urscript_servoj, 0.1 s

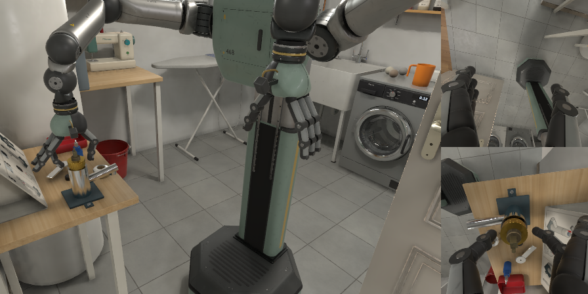R joints 99 26 -118 75 -68 14 151, 621 -207 130, 0 0 -100, 98 -18 0, 62, tips 0 -41 145, 23 102 130, 0 39 146, -23 100 132. L joints 153 55 -141 124 -77 29 -123, 422 332 332, 0 0 -100, 0 -100 0, 126, tips 0 76 145, 23 -74 147, 0 -74 147, -23 -74 147. Torso joints 779. Base. Camera 913 622 573, -67 -60 -44, -68 73 5
servoj([1.7360, 0.4486, -2.0647, 1.3154, -1.1923, 0.2490, 2.6285]) # right
rq_move(130) # right
set_thumb([0.000, -0.041, 0.145]) # right
set_index([0.023, 0.102, 0.130]) # right
set_middle([0.000, 0.039, 0.146]) # right
set_ring([-0.023, 0.100, 0.132]) # right
servoj([2.6710, 0.9612, -2.4576, 2.1683, -1.3453, 0.5032, -2.1439]) # left
rq_move(0) # left
set_thumb([0.000, 0.076, 0.145]) # left
set_index([0.023, -0.074, 0.147]) # left
set_middle([0.000, -0.074, 0.147]) # left
set_ring([-0.023, -0.074, 0.147]) # left
set_torso([0.779])
set_base([0.000, 0.000, 0.0000])

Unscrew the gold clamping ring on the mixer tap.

rq_move(168) # right
set_thumb([0.000, -0.030, 0.145]) # right
set_index([0.023, 0.103, 0.130]) # right
set_middle([0.000, 0.028, 0.146]) # right
set_ring([-0.023, 0.102, 0.129]) # right
set_base([0.000, 0.000, 0.0002])
